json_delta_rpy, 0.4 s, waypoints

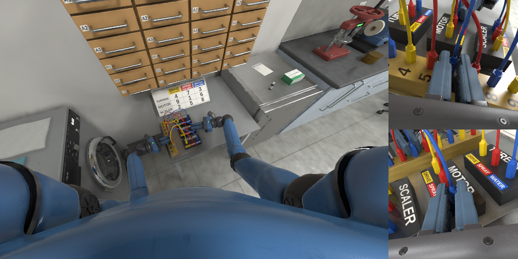R 546 -17 55, 0 96 -30, 100 0 1, 12. L 466 140 54, 49 -84 -23, -87 -50 0, 12. Base. Camera 90 -3 795, 51 -2 -86, -4 -100 0

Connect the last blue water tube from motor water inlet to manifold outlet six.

{"right": {"position": {"x": 1.3, "y": 0.2, "z": -1.1}, "rotation": {"roll": -1.4, "pitch": 0.8, "yaw": 0.5}, "grip": 0.00}, "left": {"position": {"x": 1.1, "y": -0.1, "z": -1.9}, "rotation": {"roll": 1.4, "pitch": 0.9, "yaw": 0.3}, "grip": 0.00}, "base": {"forward": 0.1, "left": 0.1, "turn_left": 0.0}}
